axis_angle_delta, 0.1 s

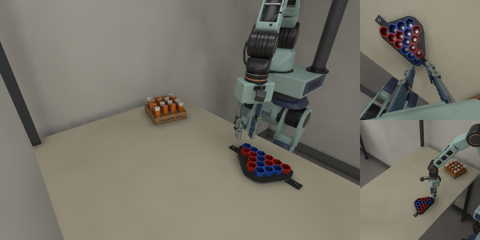R 441 151 78, 1 -1 -100, 86 -51 1, 36. Base. Camera 978 472 462, -54 -68 -50, -78 62 0

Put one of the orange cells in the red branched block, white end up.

position: 0.3 -4.1 2.4; rotation: 0.01 0.08 -1.00 3.3; gripper: 3.2
base: 0.0 0.0 0.0
